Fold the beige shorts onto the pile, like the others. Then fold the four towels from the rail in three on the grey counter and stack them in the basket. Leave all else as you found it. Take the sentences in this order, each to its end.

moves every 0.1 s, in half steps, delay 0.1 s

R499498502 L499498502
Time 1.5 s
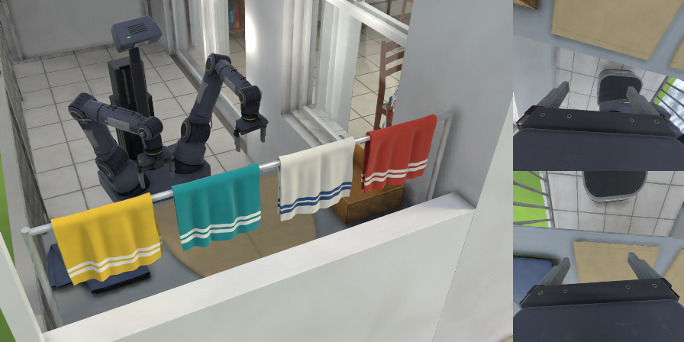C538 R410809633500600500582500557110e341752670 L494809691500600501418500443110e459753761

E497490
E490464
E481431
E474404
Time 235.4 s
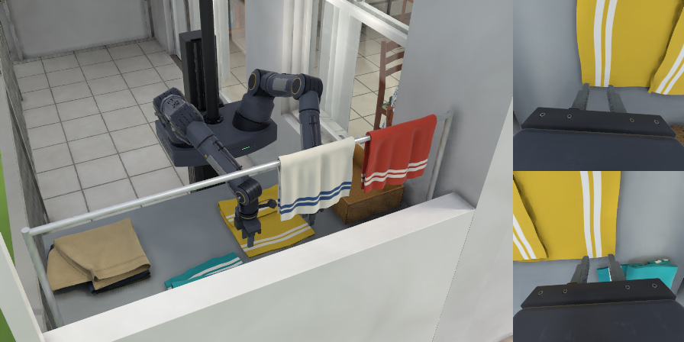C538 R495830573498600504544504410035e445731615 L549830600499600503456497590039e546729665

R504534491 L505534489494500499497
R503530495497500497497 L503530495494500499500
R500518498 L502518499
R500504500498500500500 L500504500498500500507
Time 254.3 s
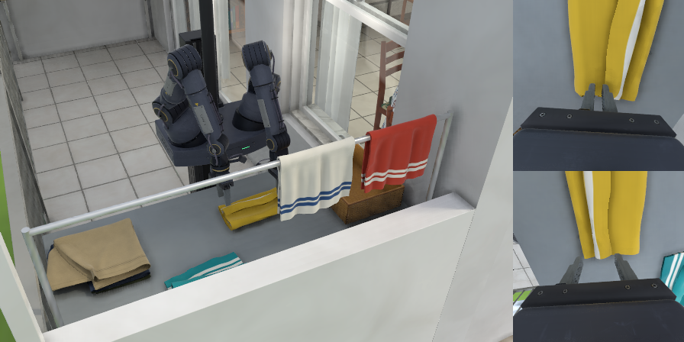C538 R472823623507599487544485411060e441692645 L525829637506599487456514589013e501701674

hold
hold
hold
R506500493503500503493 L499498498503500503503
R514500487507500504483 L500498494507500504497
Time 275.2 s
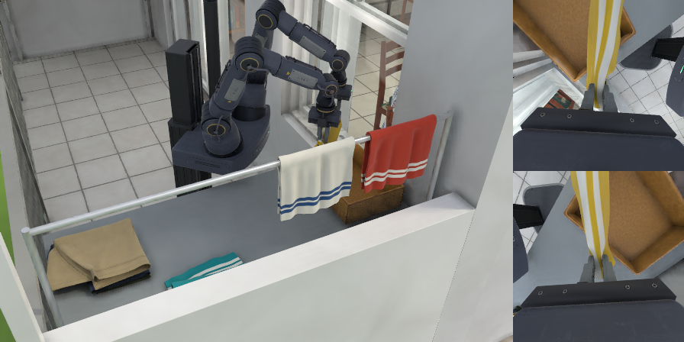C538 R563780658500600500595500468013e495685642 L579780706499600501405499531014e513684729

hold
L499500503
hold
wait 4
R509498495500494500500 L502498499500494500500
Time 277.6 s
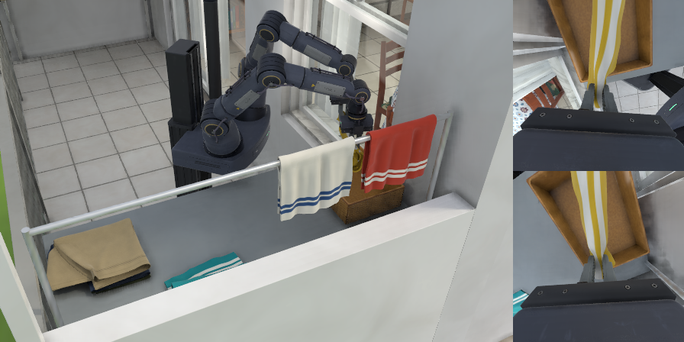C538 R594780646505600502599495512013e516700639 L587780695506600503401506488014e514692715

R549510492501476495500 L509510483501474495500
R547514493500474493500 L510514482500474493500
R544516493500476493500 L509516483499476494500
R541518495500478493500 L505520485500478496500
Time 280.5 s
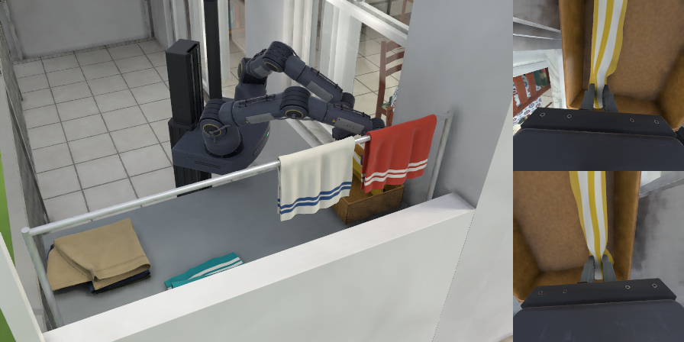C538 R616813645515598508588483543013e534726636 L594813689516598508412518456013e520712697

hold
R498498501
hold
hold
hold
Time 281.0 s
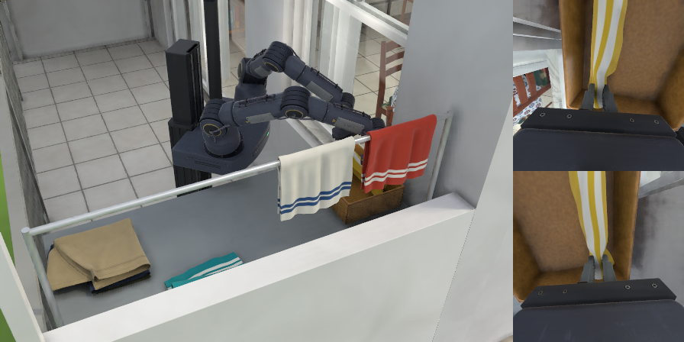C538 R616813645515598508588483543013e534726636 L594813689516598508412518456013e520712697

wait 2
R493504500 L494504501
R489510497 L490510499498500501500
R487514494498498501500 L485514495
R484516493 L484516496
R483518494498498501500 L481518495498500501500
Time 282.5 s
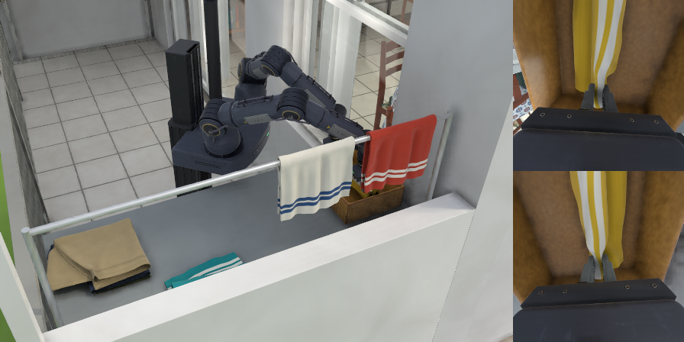C538 R605825639512599506589487544013e532725631 L583825684512599505411513456013e518716694

R476520491498500504500 L476520491499498503500
R479518492 L479518492498500504500
R480516493 L480516493
R480516493498498504500 L481518495
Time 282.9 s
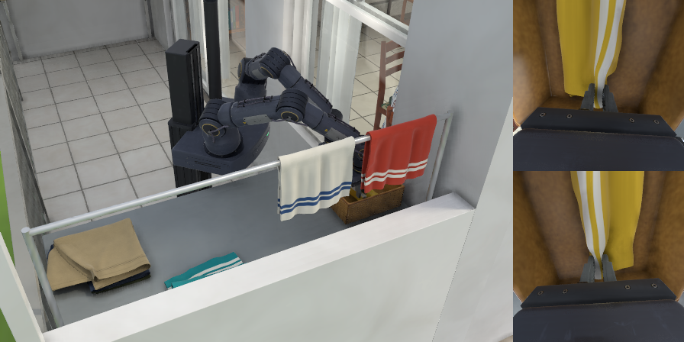C538 R601830637510599505589489544013e531725630 L579829682510599505411511456013e517717693

R483514494 L481516495499498503500
R485514495 L484514496
R485512495498500501500 L486512496497500502500
R491506496 L492506498498500501500
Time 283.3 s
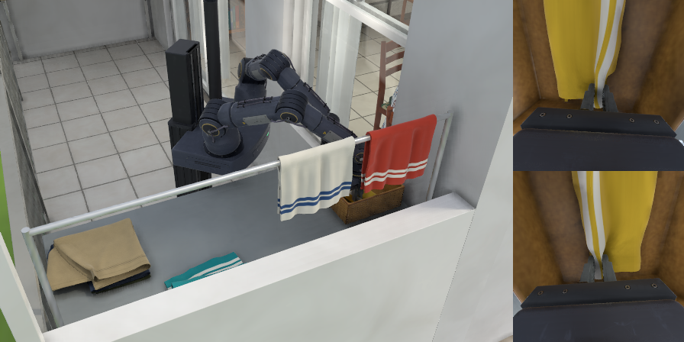C538 R598833635509600504589491545013e531726629 L575833680509600504411510456013e517719692

L496500500
hold
hold
hold
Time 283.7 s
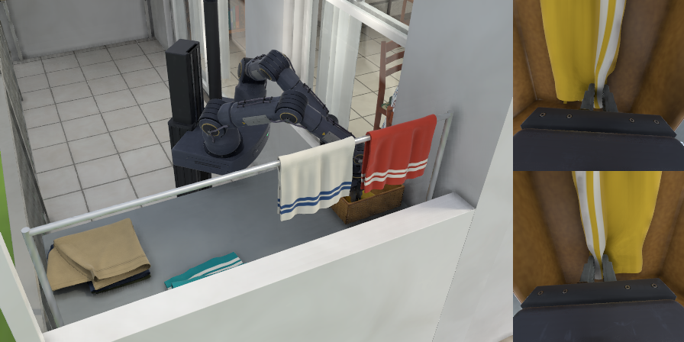C538 R597834635508600504589491545013e531726629 L575834680509600504411509456013e516719692

R498500501 L499500503
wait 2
R498500501498500501515 L499500503498500501515
R498500501498500501507 L499500503498500501507
hold
R498498501500500500500
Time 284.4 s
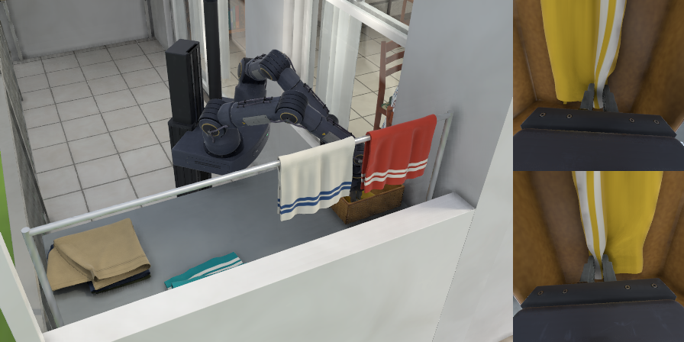C538 R597834635508600503589491544013e531726629 L575834680508600503411509456028e517719692

hold
L498498501
L498498501500500500497
R499498503
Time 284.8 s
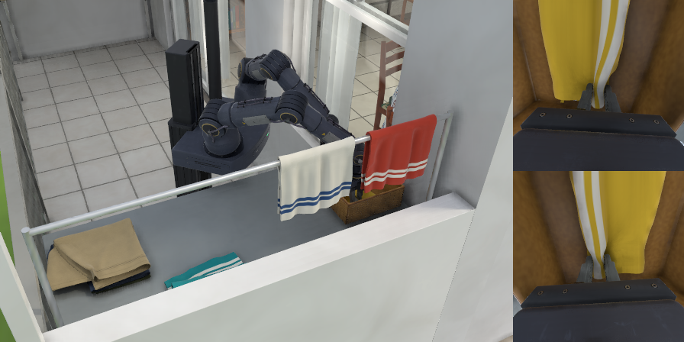C538 R597834635508600504589491544021e531726629 L575834680508600503411509456021e517719692

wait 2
L499500503
hold
L498500501500500500504
L498500501
hold
L499500503
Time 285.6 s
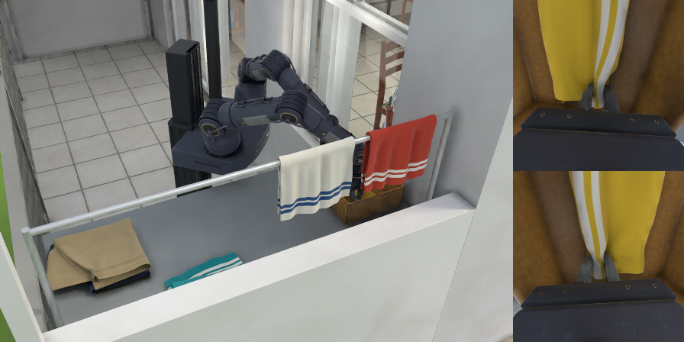C538 R597834635508600503589491544021e531726629 L575834680508600504411509456019e517719692

L499500503500500500504
L499500503500500500497
hold
hold
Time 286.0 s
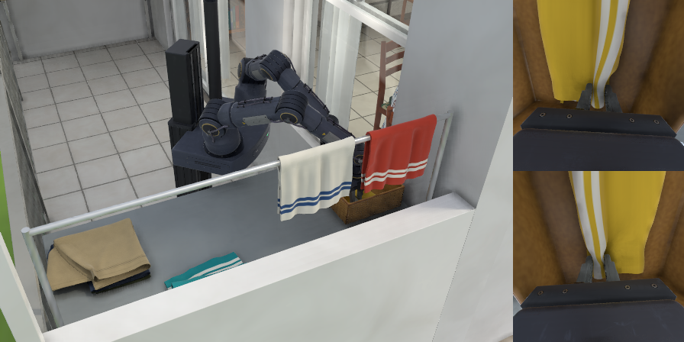C538 R597834635508600503589491544021e531726629 L575834680508600504411509456022e517719692

hold
hold
L498500501
hold
L499500503
L499500503
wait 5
L499502503
hold
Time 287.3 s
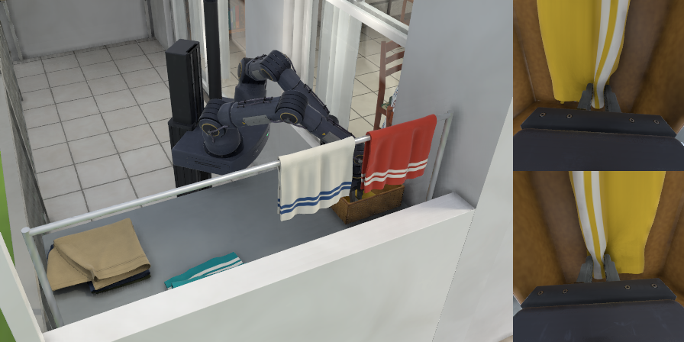C538 R597834635508600503589491544021e531726629 L575834680508600504411509456021e517719692

L498500501
hold
hold
L499500503
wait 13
R499498503500500500510 L499502503500500500510
hold
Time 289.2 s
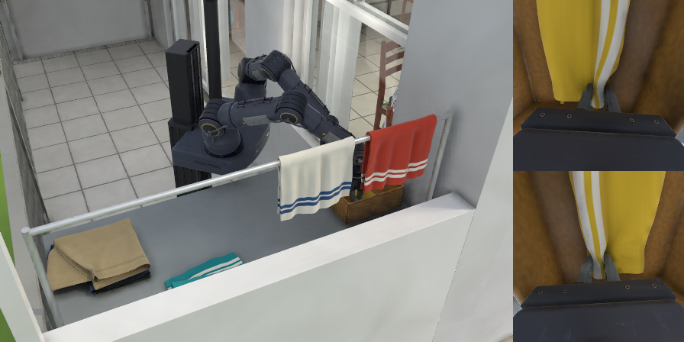C538 R597834635508600503589491544021e531726629 L575835680508600504411509456020e517719692

L499500503
hold
hold
L498498501
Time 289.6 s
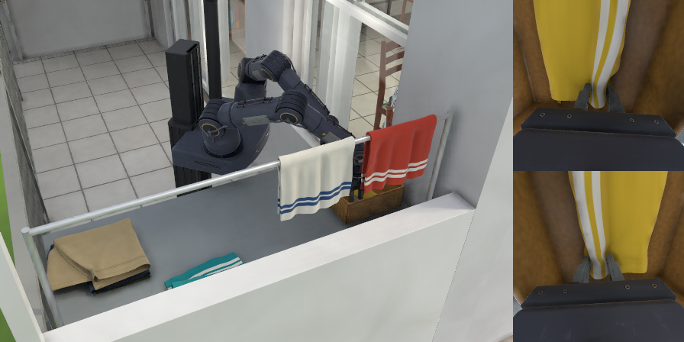C538 R597834635508600504589491544031e531726629 L575835680508600504411509456030e518719692

L498496501
hold
hold
hold
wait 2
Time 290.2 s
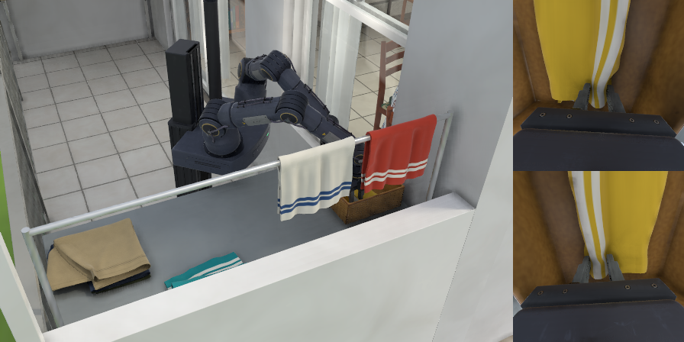C538 R597834635508600504589491544031e531726629 L575834680508600504411509456031e517719692

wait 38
R498498501500500500510 L499498503500500500510
hold
L498500501
hold
hold
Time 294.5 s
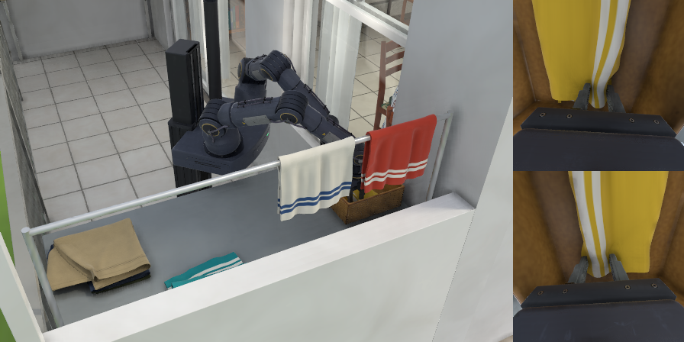C538 R597834635508600504589491544041e531726629 L575834680508600504411509456041e517719692

L499498503
L499496503
hold
hold
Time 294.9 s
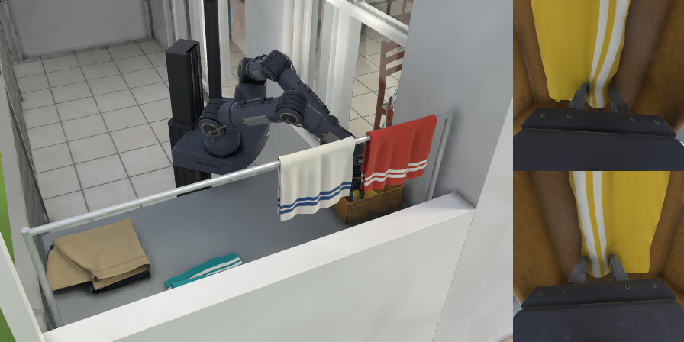C538 R597834635508600504589491544041e531726629 L575834680508600504411509456041e517719692

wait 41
R499498503500500500510 L498498501500500500510
hold
hold
hold
R498498501500500500510 L499498503500500500510
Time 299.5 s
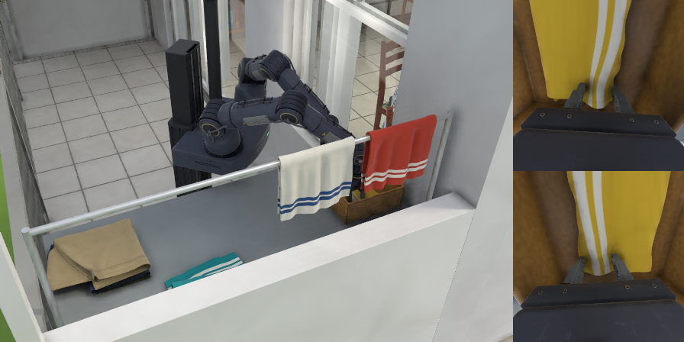C538 R597834635508600504589491544051e531726629 L575834680508600504411509456051e517719692

hold
R498498501499500498510 L499500503500500500509
R499500503
hold
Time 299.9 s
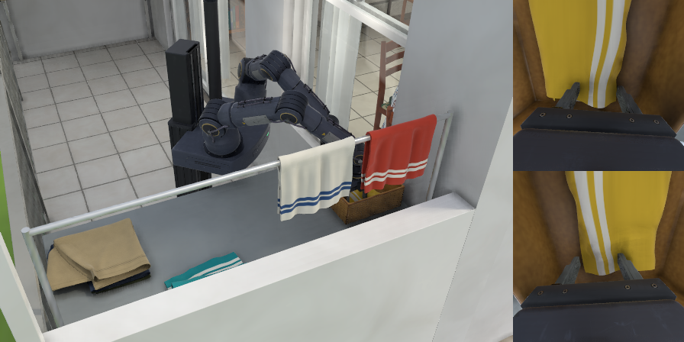C538 R597834635508600504589491544071e531726629 L575834680508600504411509456070e517719692

L498500501
hold
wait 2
R499482503499500503500 L499482503497500499500
R499464503 L499462503
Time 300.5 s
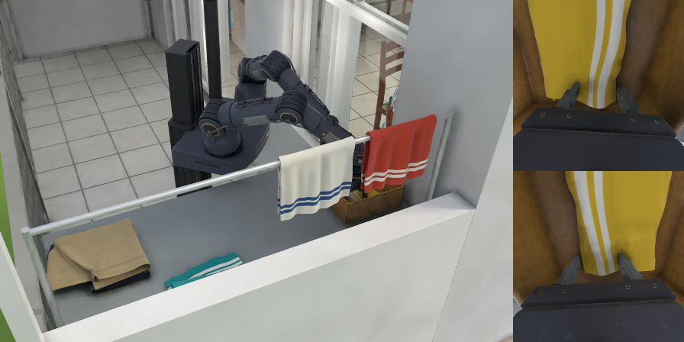C538 R597834635508600504589491544071e531726629 L575834680508600504411509456070e517719692

R499452503 L498452504498500501500
R498448504499500503503 L498448504499500503503
R498442504498500504503 L498444504499500503500
R497438502498502504495 L499440505498502504495e488470519
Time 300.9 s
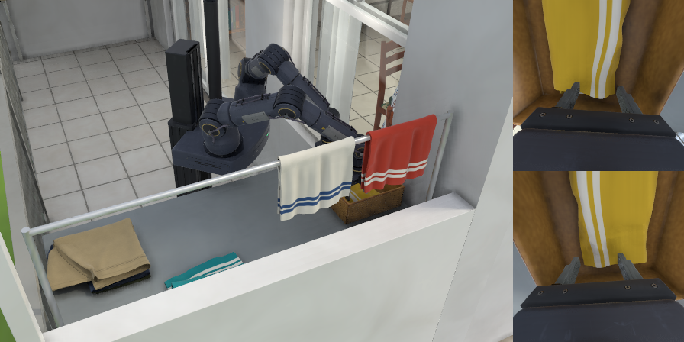C538 R597824635506600503589493544071e528719631 L575823680507600502411507456070e515711696

R493432500499504505500 L498432508499504505500
R493426500497506506488 L496428509497506506492
R490428499497508506500 L498428513497508506500
R487434501497510506497 L499434514497510506492
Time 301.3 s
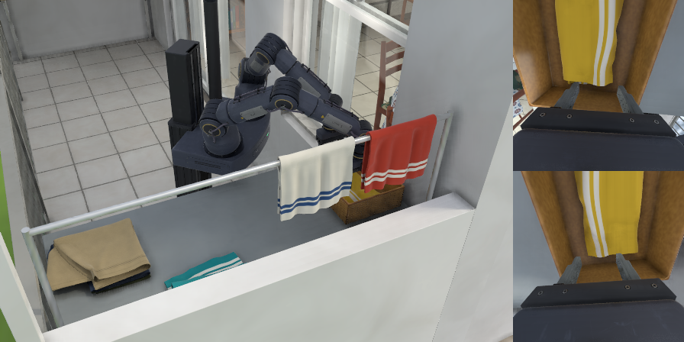C538 R596809635502600501591498541062e524712633 L574809681503600500409503459061e513702703

R486442499498510504500 L499444514498510504500
R484452500499512503496 L500454516501512502497
R479460500501514502500 L502460515501514502500e496484516
R476466502500516500496 L504466514500516500496
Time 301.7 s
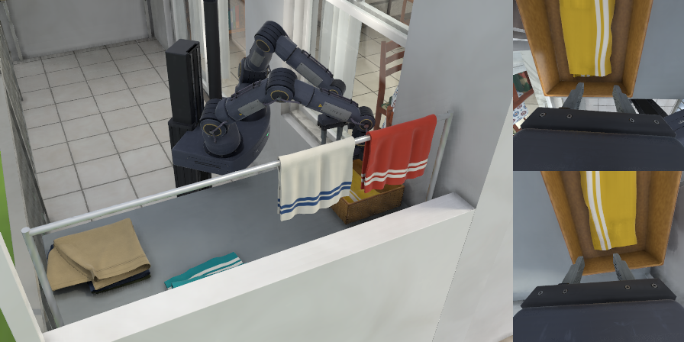C538 R593797634500600500594500533054e520706634 L575797684500600500406500467055e512697709

R470468504500520500500 L503470517500520500500
R465470507500522500497 L504470519500522500496
R459472510498524501500 L506472518500524500500
R456474512498526501496 L507474517500526500497
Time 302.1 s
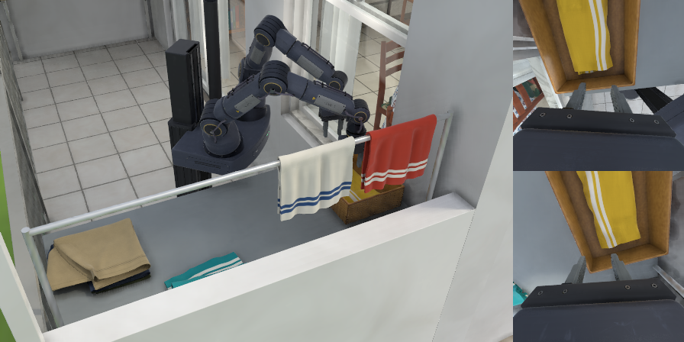C538 R587792635500600500598500521047e515701635 L576792687500600499402500479047e512694713

R456478512500528500500e465472500 L506478518500528500500
R454480513500528500500 L506482518499528498497
R450484513500530500500 L508486518499530498500
R450486513500530500495 L508488518502530499497e510496513
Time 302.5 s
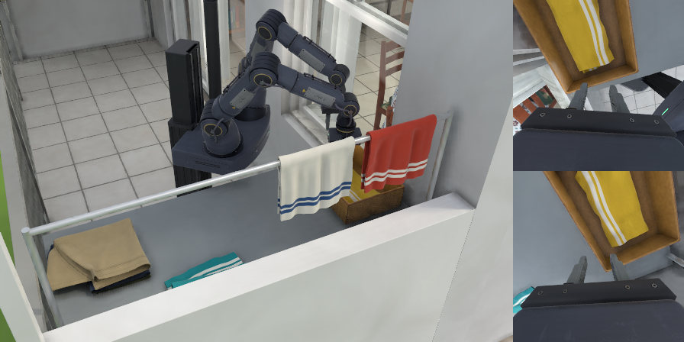C538 R576786637500600500600500498043e504693636 L578786691500600499400500503041e514689719

R453490514500528500500 L507490517502528499500e509498511
R453492511500528500500 L506492515500528500500e511496515
R454494513500526500500 L506494515500526500500
R460496512500522500500 L506496515500522500500
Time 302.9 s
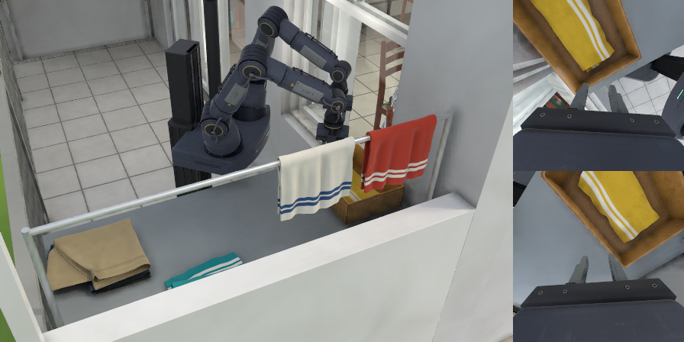C538 R566785639500600500597500476038e496688638 L580785694500600499403500524038e516688722

R476498507501514502500 L502498508500514500500
R491498505501506502503 L500500504500506500503
hold
R498498501
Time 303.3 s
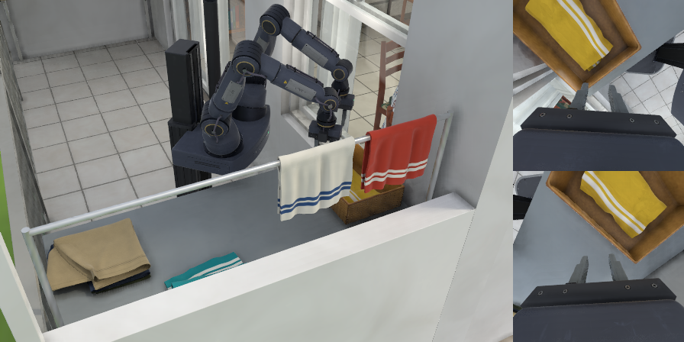C538 R562784641499600500595501468038e494687638 L581785695500600500406500533038e517688723

R498498501500498500495 L498498501
L498498501499498498495
hold
R498498501499500498505 L499498503500500500500
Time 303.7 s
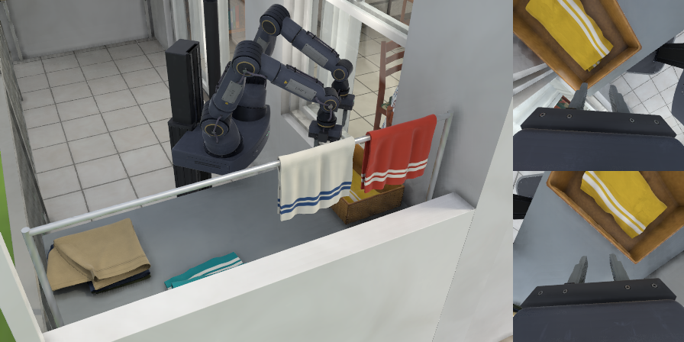C538 R562784640499600500595501468041e494687638 L580785695501600499405501532041e517688724

L499498503500500500505
hold
R501500502500500500496 L498500501500498500490
R518500499500492500500 L498500497500492500497
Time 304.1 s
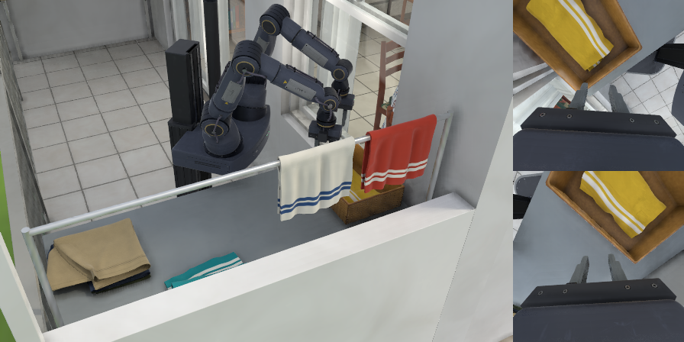C538 R562784640500600500595500468036e494687638 L581785695500600499405501532031e517688723

R535500496500482500492 L498500492500482500497
R545502494500476500500 L498502489500476500500
R549506492500474500488 L498506489500474500492
R551510491500474500500 L499508487500474500500
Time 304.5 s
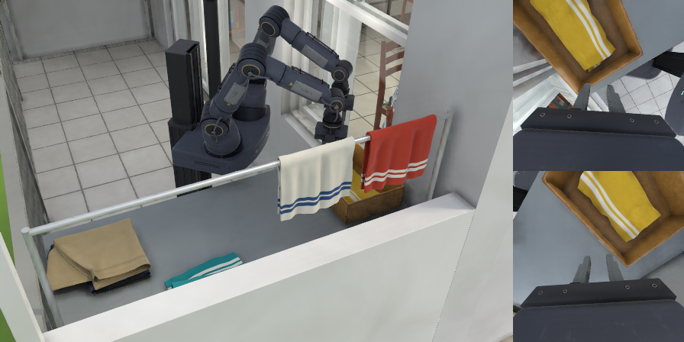C538 R569785639500600500598500479028e499689637 L581785694500600500402501521033e516689721

R552512493500472500494 L499512487500472500495
R553514495500472500500 L499516487500472500500e500518472
R553518495500472500494 L500518488500472500494e501520469
R551524496499472498500 L499522487500474500500e502520471
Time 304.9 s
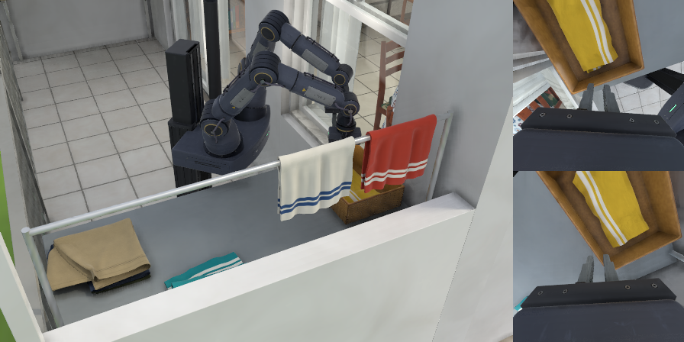C538 R582788637499600500600501502012e512698636 L581788690500600500400500498012e516693715

R547526498499474498496 L499526487498474501496e505520474
R544528500499476498500 L500528488498474501500
R540532502500478500495 L503530489500476500494
R536534507500480500500 L503532489500480500500
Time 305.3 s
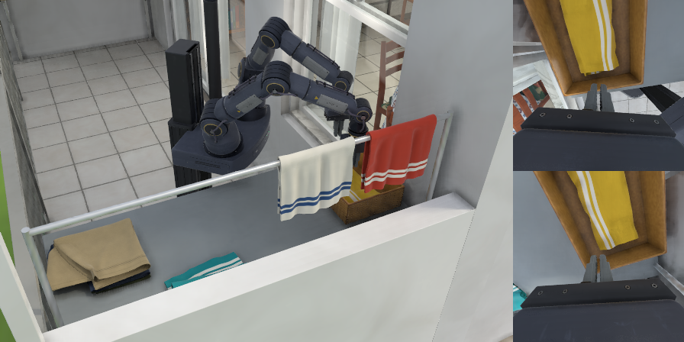C538 R592794637499600500598501522000e521707636 L581794687500600500402500478000e517697709

R530534508499482498500 L503534489500482500500
R525542511499482498500 L503542489500482500500
R523550512500482500500 L503550489500484500500
R521560513500484500500 L503560489500486500500
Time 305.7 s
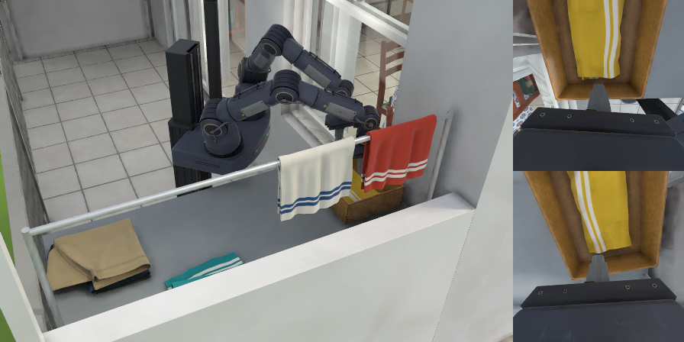C538 R599803638499600500594501535000e528715637 L582803684500600500406500465000e520703705

R518564510500488500500 L503566489499488498500e520544470
R514566508499490498500 L502566492499490498500e518544471
R510562506499492498500 L501562495500492500500e521540476
R505558504 L502558499e522536482
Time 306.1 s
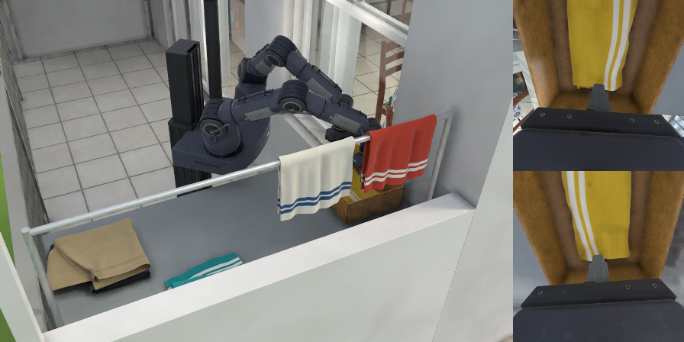C538 R603818640499600500590501544000e534724638 L583817682500600500410500457000e523712699

R502554503 L501554502e521532488
R499546503 L498546501e517528490
R498538504 L499538503e516524491
R498522501 L499522503
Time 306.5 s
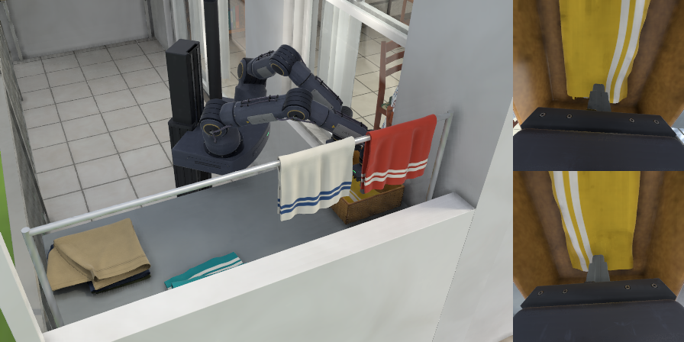C538 R604829640499600500590501544000e537730638 L583829682500600501410500456000e527718696

R498506501
hold
hold
R498502501 L498502501
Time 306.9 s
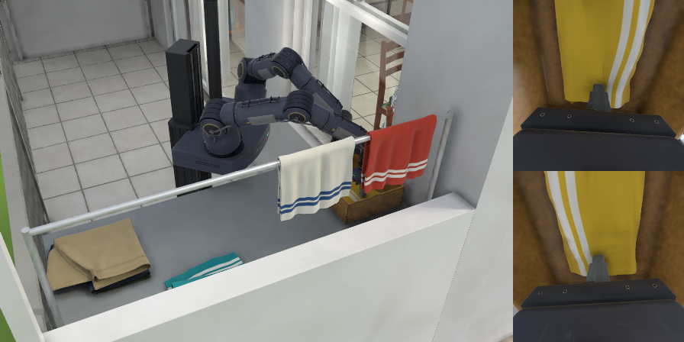C538 R604831640499600500590501544000e537731638 L583831682500600500410500456000e528718696

R501506502502500499500 L499506503
R501508502 L501510502499500498500
R499510503 L501512502
R499510503 L499510503
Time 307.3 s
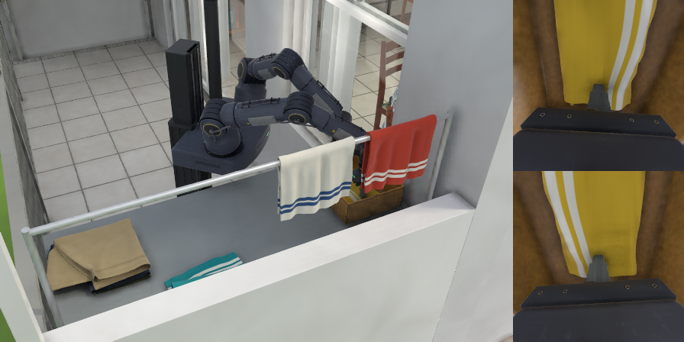C538 R604833641500600500590500544000e538732638 L584833682500600500410500456000e529720696

R499508503 L498508501
L498504501
hold
R498498501
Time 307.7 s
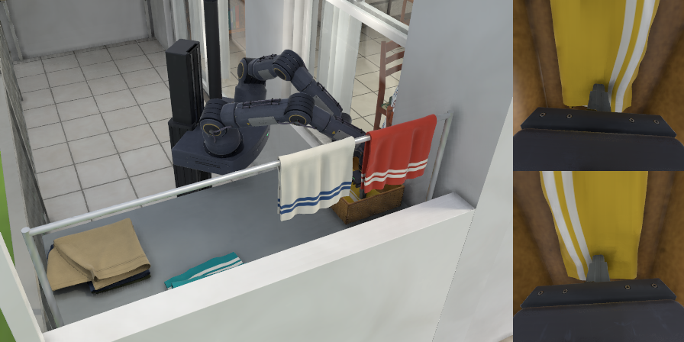C538 R604834641500600500590500544000e538733638 L584834682500600500410500456000e529720696

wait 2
R502498503 L502498503
R507498505 L506498506
R509498507 L510500508
R509500507 L511500507
R511500507 L511498507
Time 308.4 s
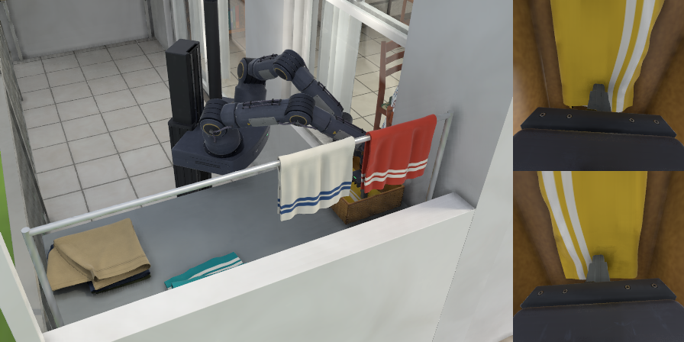C538 R606834641500600500590500544000e539734638 L585834682500600500410500456000e530720696

R511498507499500498500 L511498507
R512498509 L511498507
R511498507 L511500507
R510500508 L511500507498498501500
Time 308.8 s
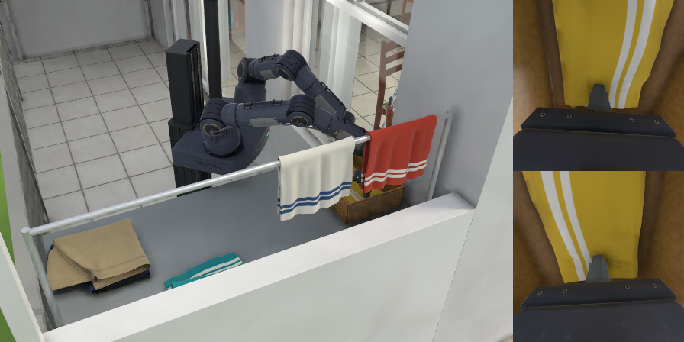C538 R608834642500600500590500544000e540736640 L588834684500600500410500456000e532721697

R510498508 L511500507
R509498507 L510498506500500500500
R507498505 L509498507
R505500504
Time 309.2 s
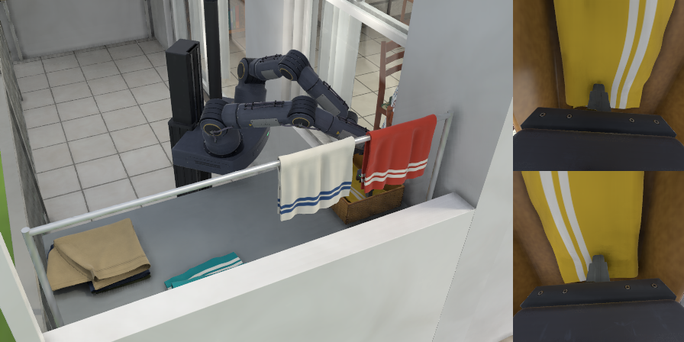C538 R611834644500600500590500544000e541738642 L590834685500600500411500455000e534722698

hold
hold
hold
hold
R497480499 L497482502
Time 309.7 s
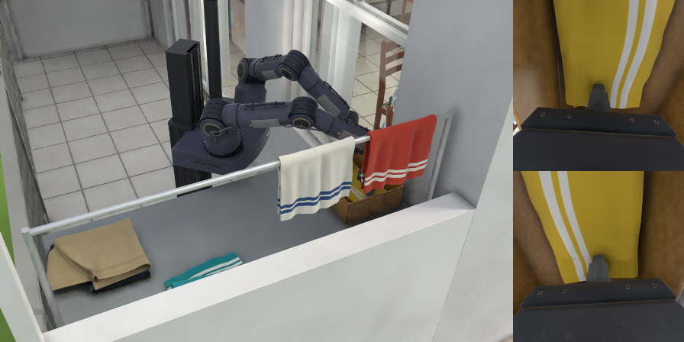C538 R612834644500600500590500544000e541739642 L591834685500600500411500455000e535722698

R497462499 L496464500
R495450499 L494452501e479476503
R492450498500500500514 L494448501500500500514
R491446496500500500506e489474490 L491444501500502500506
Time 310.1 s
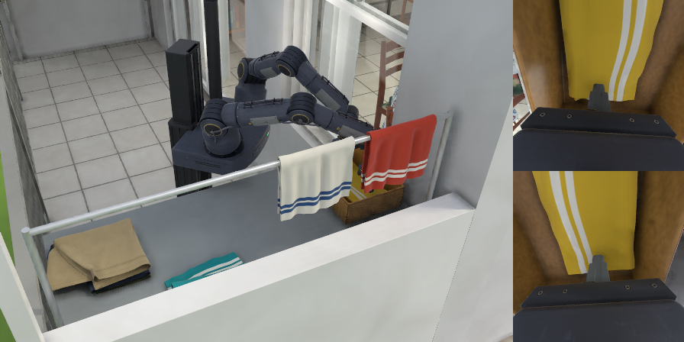C538 R611825643501600500590499544000e539733641 L590825685500600500411500455000e531716699

R491442496501502502508e483472491 L490442503500502500508
R484436493500506500500e483464491 L487438505500504500500
R479432492500508500511 L485432506500508500511
R474430487500510500500 L483432507500510500500
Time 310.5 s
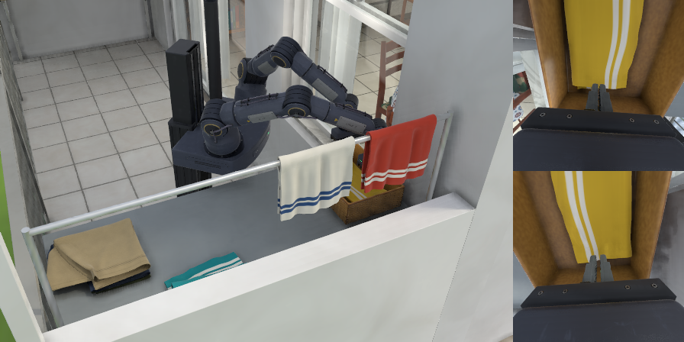C538 R608812642501600500591499541002e535724639 L588812686500600500409500459011e525708703

R470434485500512500513 L482436508500512500504
R466442485500514500500 L485444511500514500500
R464456486498516501504 L486456513502516499503
R462464487498518501500 L491464512502518499500e486482513
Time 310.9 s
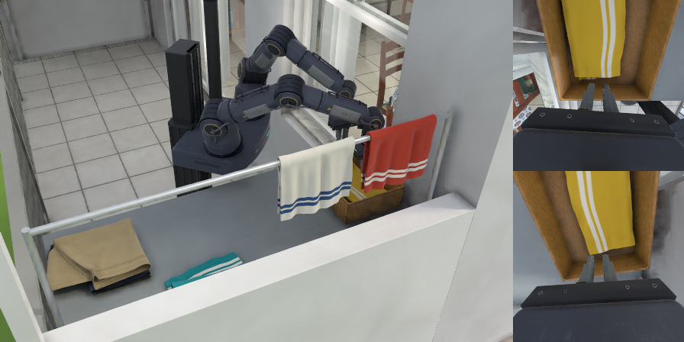C538 R602801639501600500594499533019e529716637 L585801688500600500406500466018e521701707

R462470490501518502503 L491472512500518500503e493486511
R458474495501520502500 L492476514500520500500
R453478499500522500503 L495478515500522500503
R448478503500524500500 L495480515500524500500
